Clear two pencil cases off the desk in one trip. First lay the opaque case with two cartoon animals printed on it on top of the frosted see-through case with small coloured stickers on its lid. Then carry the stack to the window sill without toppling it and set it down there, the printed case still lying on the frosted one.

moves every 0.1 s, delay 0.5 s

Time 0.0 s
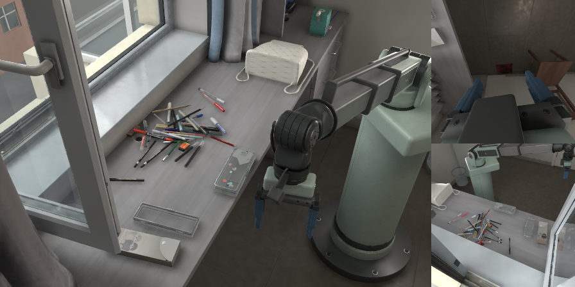C540 R536686399497598481596498474094e551637429

hold
R496503503
R490507507501499500500
R481513512502495501500
R474518516504489503500
R472520518506485504500
R475518518507483504500
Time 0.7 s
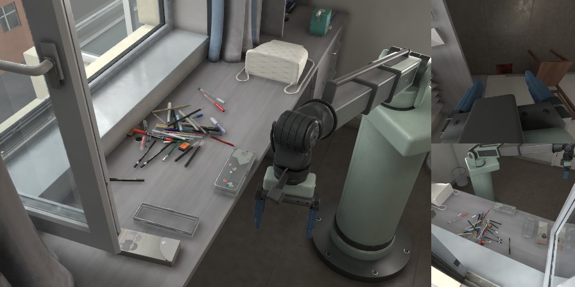C540 R535686400497598481596498474094e551638430

R476516517507483505500
R476516517508483505500
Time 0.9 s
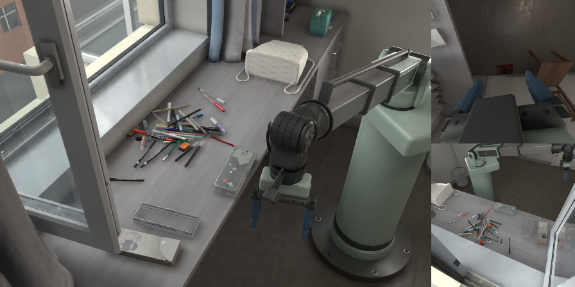C540 R532688402497598482597499476094e548639431

R476516515508483505500
R476516516508482504500
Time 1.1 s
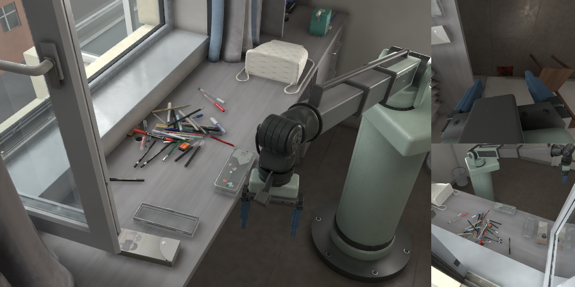C540 R525693406496599487599503490094e543643433

R476516516507482504500
R476516516507483505500
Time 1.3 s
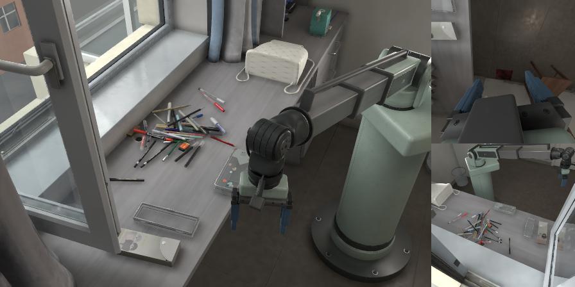C540 R521696409494599490600506499094e539646434

R475517516507483505500
R476516515507482505500
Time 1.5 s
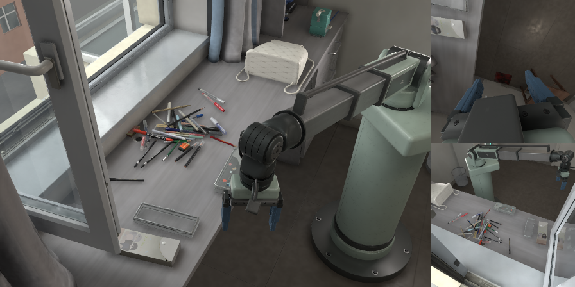C540 R516699412492600495599509512094e536649434

R476516515507482505500
R476516516508482505500
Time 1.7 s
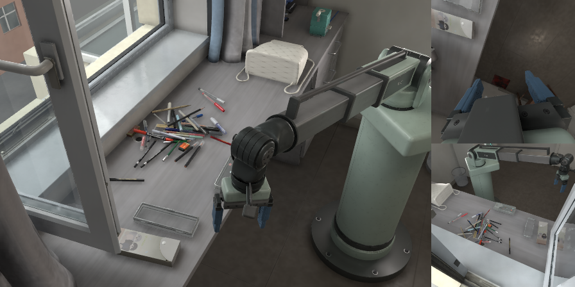C540 R511702416490599499596510525094e533651435

R475517516508483505500
R476517514508483504500
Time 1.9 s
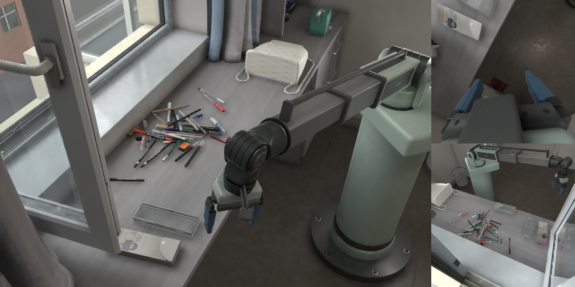C540 R506706419486599502592512537094e530655436

R477517514507483504500
R476517514507483505500
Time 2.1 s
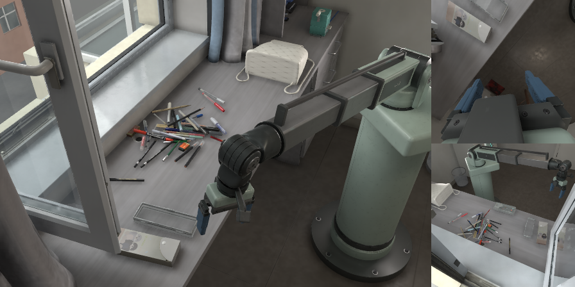C540 R501709422482598505586513549094e528658437

R476517514507483505500
R476518513507482505500
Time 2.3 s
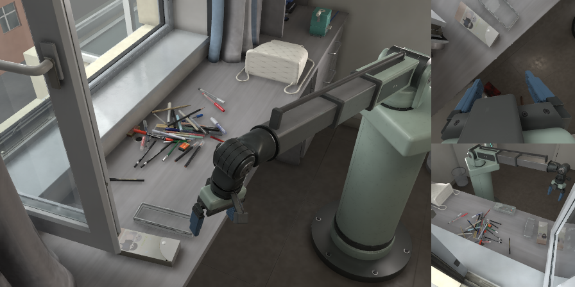C540 R496713425478597508579513560094e525662439

R477518513507482505500
R477519513508482505500
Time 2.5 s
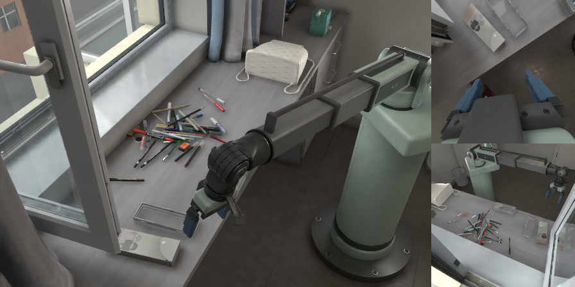C540 R491716428474596510570511570094e523666440

R475521513508483504500
R473524514507484504500
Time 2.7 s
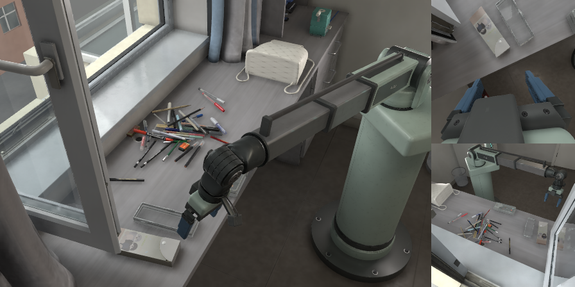C540 R486720431469594512561510579094e521670442

R472529514505487504500
R473532513503492503500
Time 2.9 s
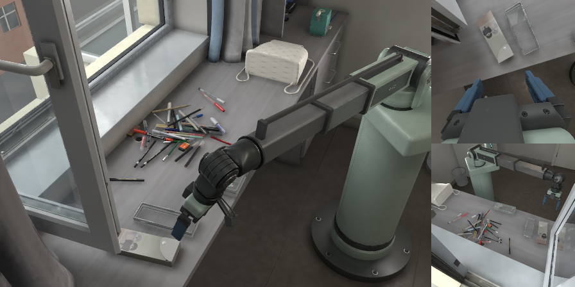C540 R482724433465593512550508586094e519674444

R476530511
R483523507500499500500
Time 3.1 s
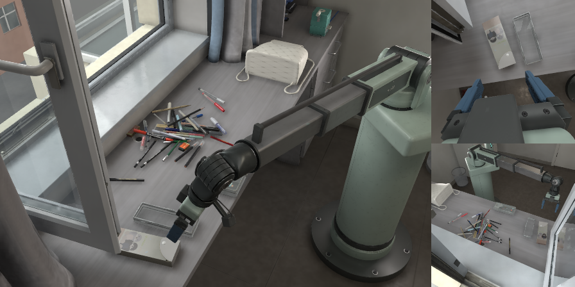C540 R476728436460591513538504592094e517679446

R492513503
R497506501
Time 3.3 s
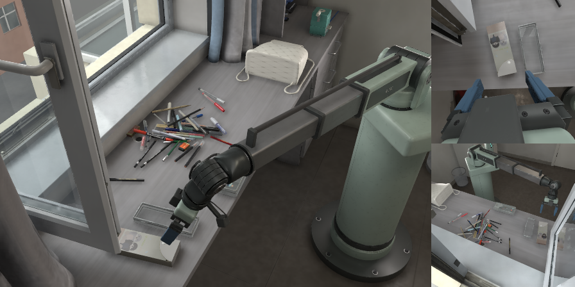C540 R471733439457589512529501596094e514684449

R499501500
hold
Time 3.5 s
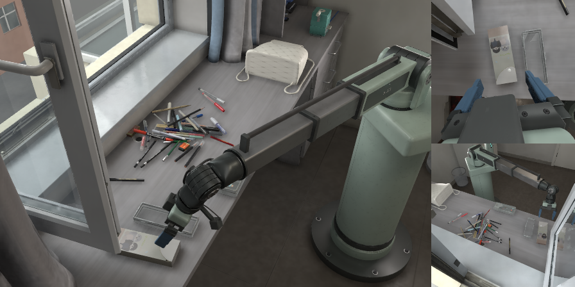C540 R464741442455589512526500597094e510691451

hold
R500501500
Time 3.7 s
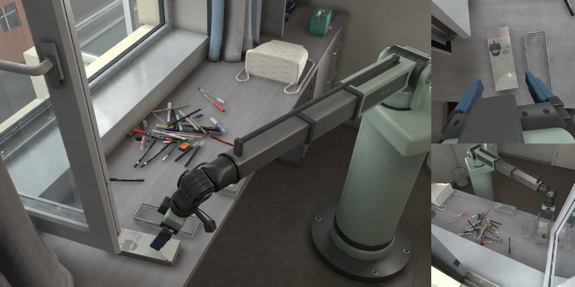C540 R463743442455589512525500597094e508694452

R496507501
R491515502
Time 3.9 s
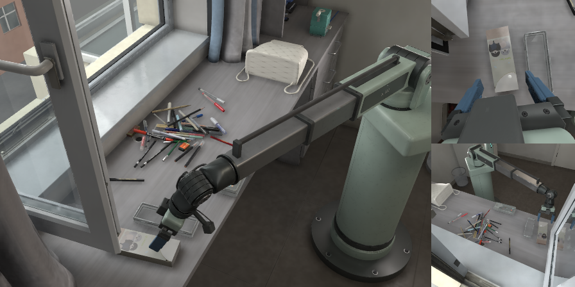C540 R463744442455589511526500597094e508694452

R485526504
R482533505500501500500
R482534505
R485529504
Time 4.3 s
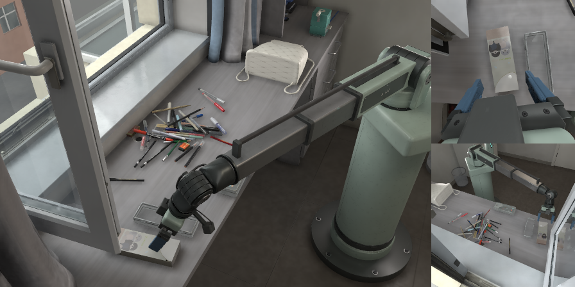C540 R463745442455589511526500597094e507695452

R489522503
R492515502
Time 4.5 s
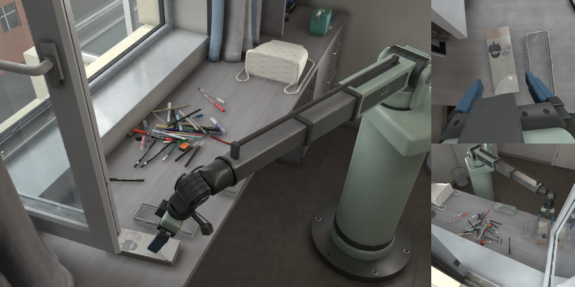C540 R461748443455589511526500597094e504699453

R496508502
hold
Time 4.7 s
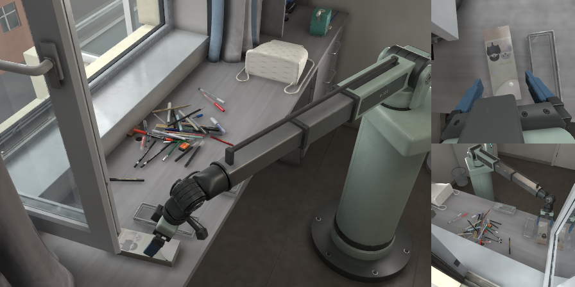C540 R456757444455589512526500596094e501706453

hold
R500500499
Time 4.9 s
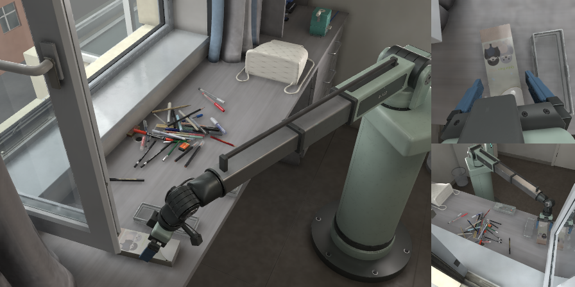C540 R454761445455589512526500596094e498710454

hold
hold
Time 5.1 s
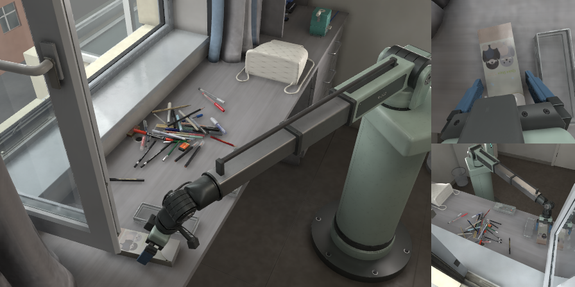C540 R452763445455589512527500596094e497712454

R500500500500500500468
hold
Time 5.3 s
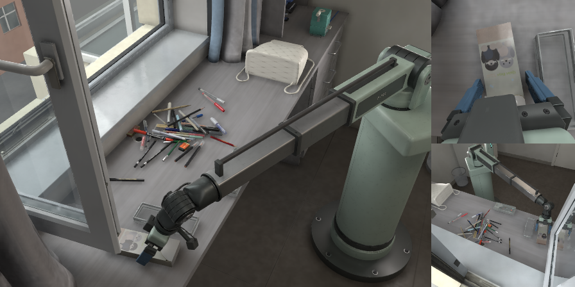C540 R452764445455589512527500596094e497712454

hold
hold
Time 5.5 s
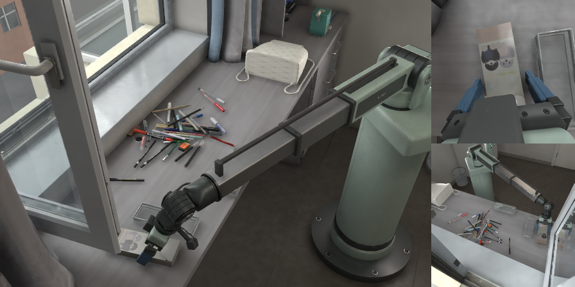C540 R452764445455589512526500596094e497712454

hold
hold
hold
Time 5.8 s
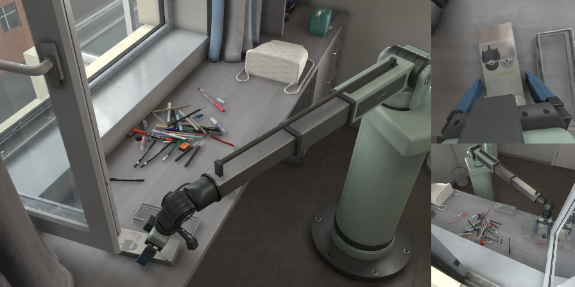C540 R452764445455589512526500596091e497712454

hold
R500495500
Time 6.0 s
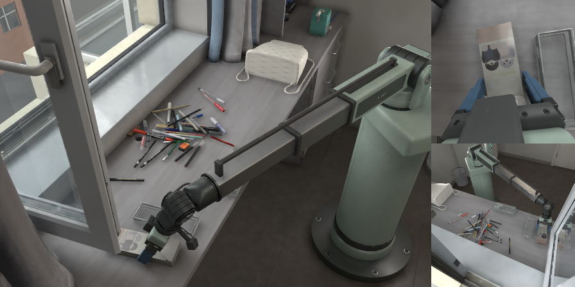C540 R452764445455589512526500596073e497712454

R500487500
R502477504500499500500
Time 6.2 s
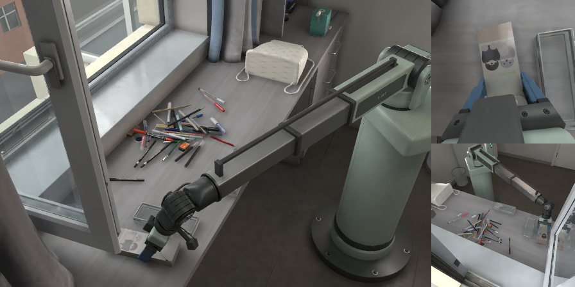C540 R452764445455589512526500596072e497712454

R505468511500498500500
R509468521500494500500
R514479530500489500500
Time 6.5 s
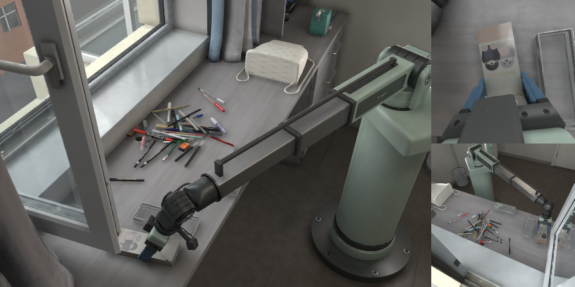C540 R452763445455589512526500596072e497711454

R516490535500484500500
R516496536501482500500
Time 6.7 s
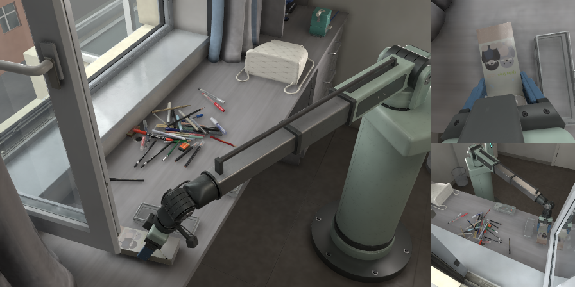C540 R452759445455589512526500597072e497708454

R515499534500481500500
R515500532500481500500
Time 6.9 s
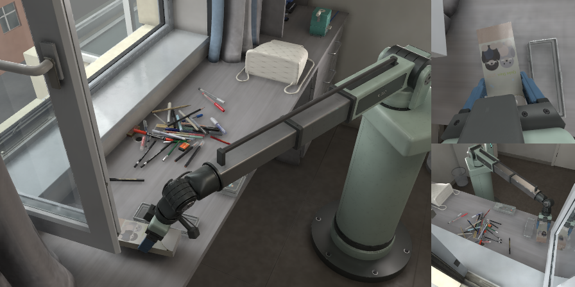C540 R454752449455589510523500597072e499701459

R516500533500482500500
R516500533500482500500
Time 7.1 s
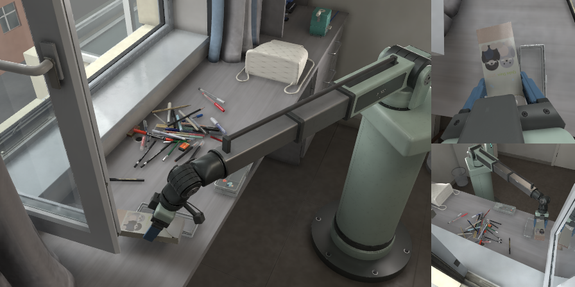C540 R457750456454589505512500599072e504699469

R516499535500481500500
R516500533500481500500
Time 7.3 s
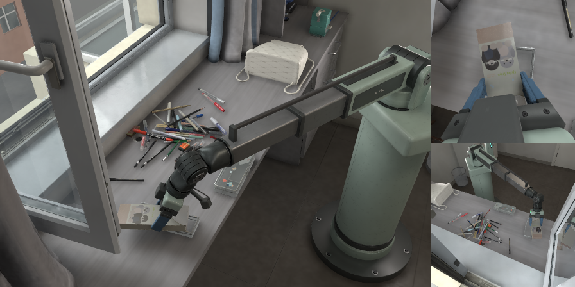C540 R461749464454589499498500600072e507699479

R517500534500481500500
R516500533500481500500
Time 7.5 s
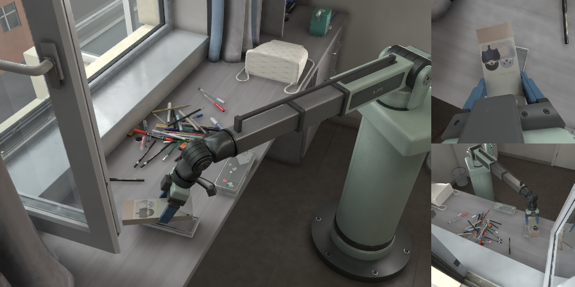C540 R464749470454589493485500599072e511699488

R517499534500481500500
R517499533500481500500
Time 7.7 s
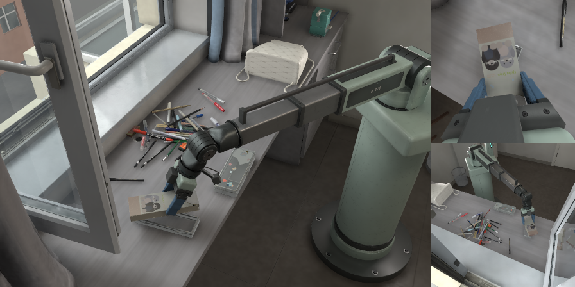C540 R468749479456589485468500595072e514699498

R517499534501481500500
R516500533501482500500
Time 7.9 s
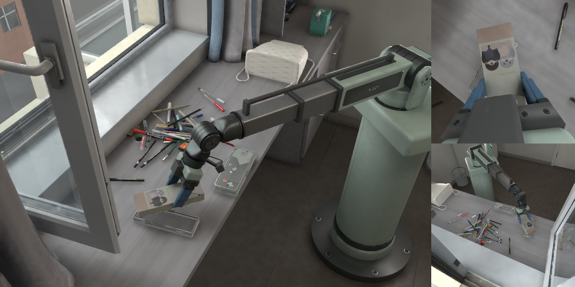C540 R470749484458589481459500591072e516699507

R517500534500482500500
R518500534500481500500
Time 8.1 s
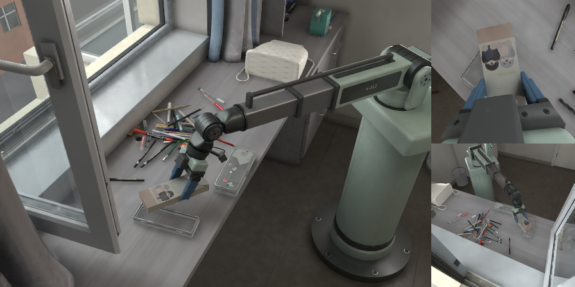C540 R474749491461589475447500585072e519699517

R518499535500482500500
R518499537500485499500
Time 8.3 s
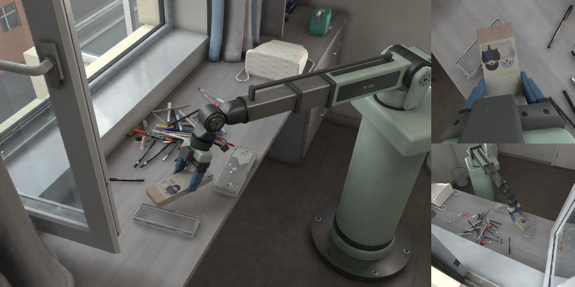C540 R477749498464589470436500577072e521699526

R515500533500490499500
R511500526500494500500
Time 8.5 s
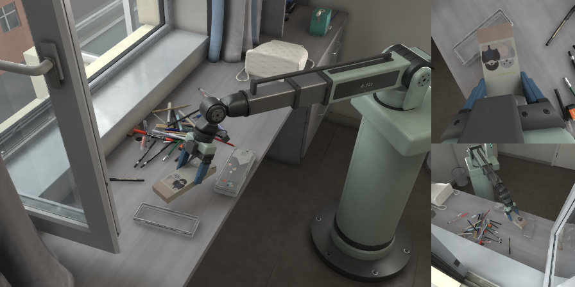C540 R481749505468589466427500568072e522699534

R507500515
hold
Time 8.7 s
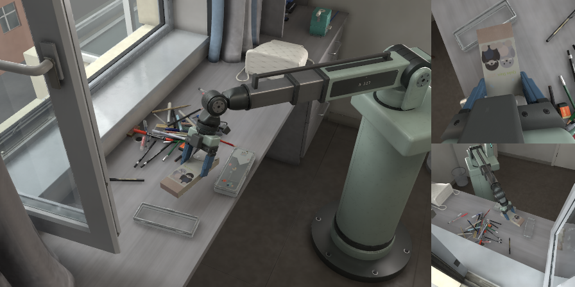C540 R484749512473589462418500558072e523699542

hold
R500500500
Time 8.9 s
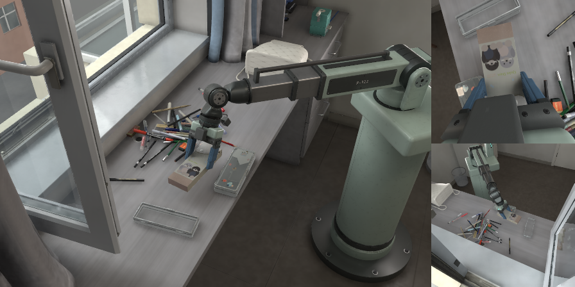C540 R488749521477589460413500550072e525699550

hold
hold
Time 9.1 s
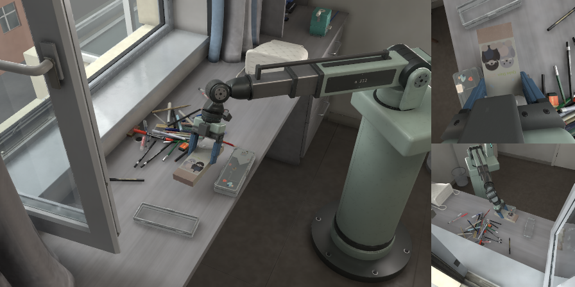C540 R489749523477588459413500549072e526699553

hold
R509500501500499500500
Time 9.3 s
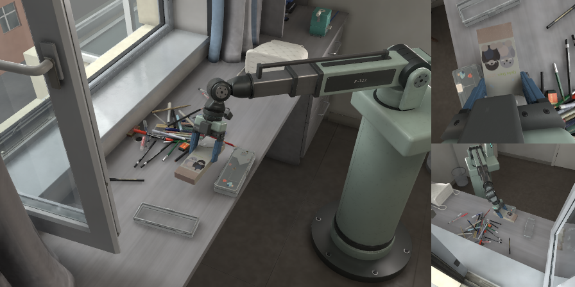C540 R489749523477589460413500549072e527699553

R519501502500497500500
R533501504500495500500
R542502505500492500500
R549503506500492500500
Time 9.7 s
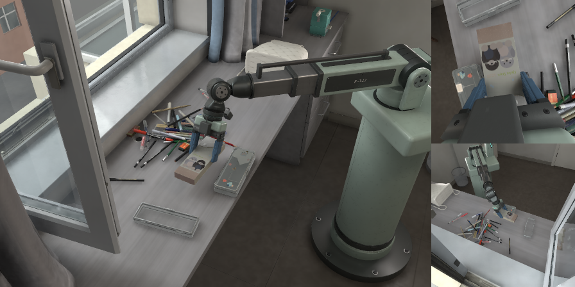C540 R490749524477589460413500549072e527699553

R548506505500493500500
R536509504500495500500
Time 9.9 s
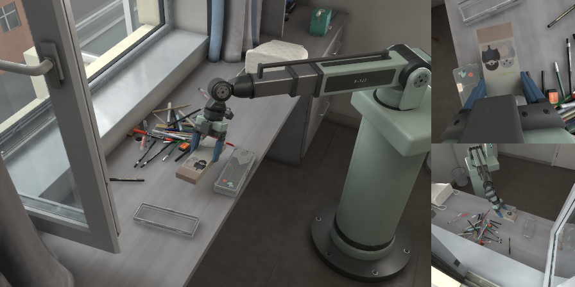C540 R494749524478589459412500547072e530699554

R522511503
R511512502
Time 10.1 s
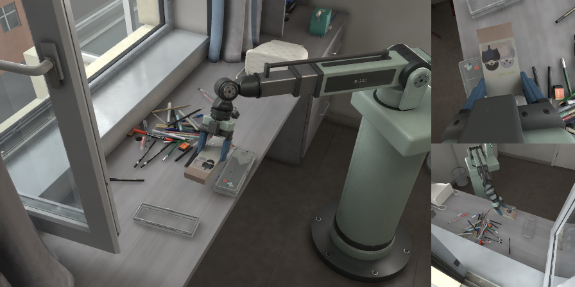C540 R504749525481589458409500542072e537699556

R506511501
R501508500
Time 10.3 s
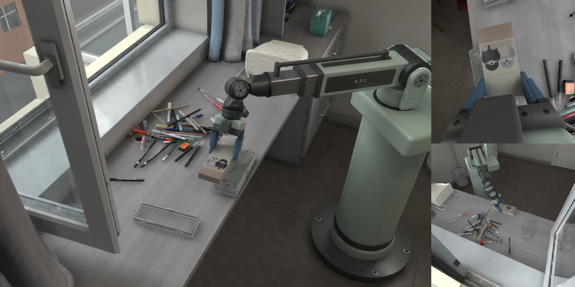C540 R511750526482589457408500538072e546700558

hold
hold
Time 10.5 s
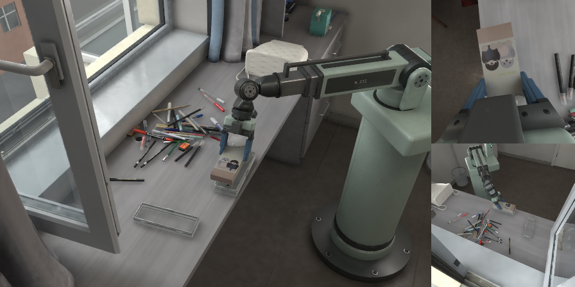C540 R517753527483589457407500536072e550702559

hold
R500501500500500500522
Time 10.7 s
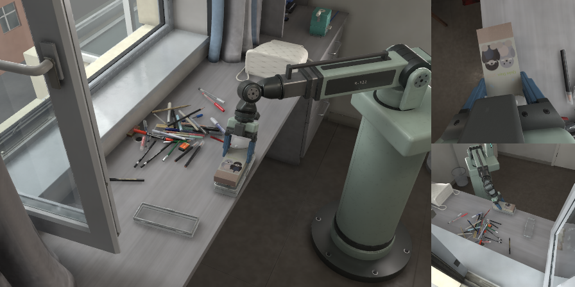C540 R518755527483589457407500536072e552704559

hold
hold
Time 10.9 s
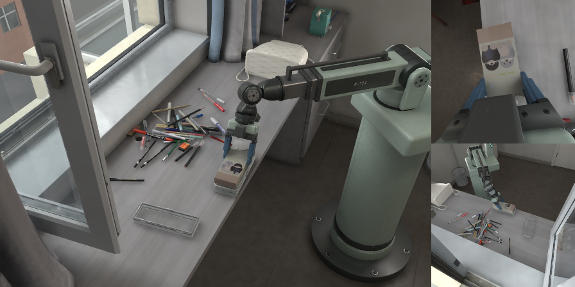C540 R518755527483589457407500536072e551704559

hold
hold
R500500500
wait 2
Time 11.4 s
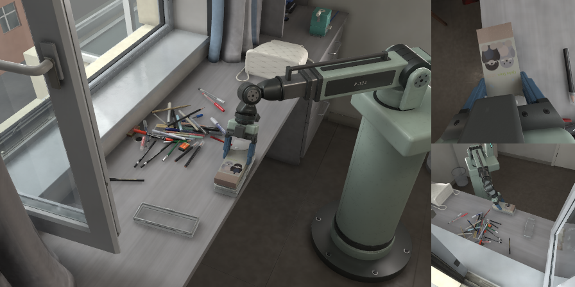C540 R518756527483589457407500536073e551704559

R500502501
R501508504502500499500
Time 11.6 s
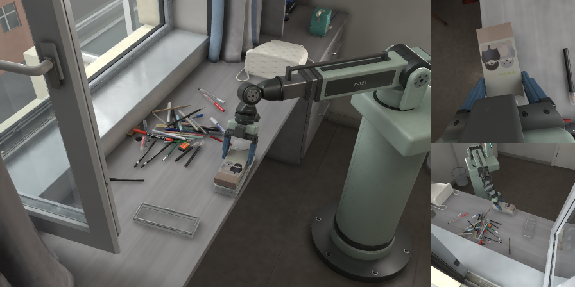C540 R518756527483589457407500536087e551705559

R502514506504500498500
R503515507505500498500
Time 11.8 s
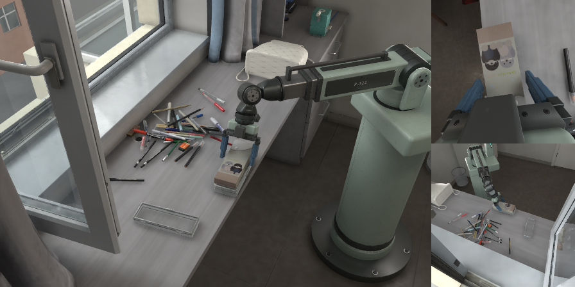C540 R518756527483589457407500536094e551705559

R503513506504500499500
R502508504
